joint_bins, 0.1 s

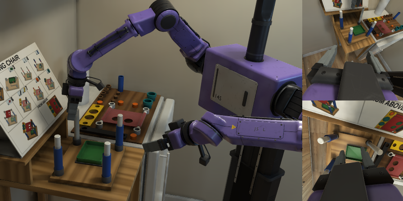R joints 137 -5 -20 87 36 -52 9, 587 -354 1068, 16 -5 -99, -35 -94 0, 50. L joints 118 57 60 120 -39 -33 -31, 474 46 1139, 20 -79 -57, -97 -24 0, 94. Torso joints 836. Base. Camera 1059 785 1735, -53 -72 -44, -82 56 7

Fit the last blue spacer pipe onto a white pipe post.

134 132 122 139 127 133 125 135 128 128 128 128 128 128 128 255 128 128 128 128
